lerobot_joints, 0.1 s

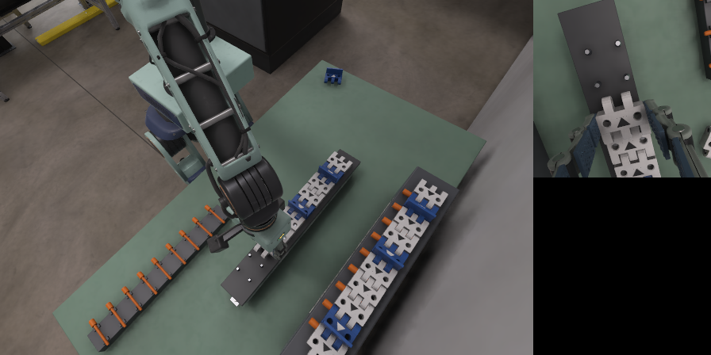R joints 32 31 10 109 -9 40 73, 456 -185 99, 0 0 -100, -100 -1 0, 55. Torso joints 380. Base. Camera 598 -273 708, -36 30 -88, 74 66 -8
{"j1.pos": 31.8, "j2.pos": 31.3, "j3.pos": 10.4, "j4.pos": 109.4, "j5.pos": -8.6, "j6.pos": 40.0, "j7.pos": 73.0, "grip.pos": 40, "t1.pos": 380.4, "forward.pos": 0.0, "left.pos": 0.0, "turn_left.pos": 0.0}

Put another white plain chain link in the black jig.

{"j1.pos": 31.6, "j2.pos": 32.0, "j3.pos": 10.2, "j4.pos": 109.2, "j5.pos": -8.7, "j6.pos": 39.4, "j7.pos": 73.1, "grip.pos": 32, "t1.pos": 380.4, "forward.pos": -0.2, "left.pos": -0.2, "turn_left.pos": 0.0}
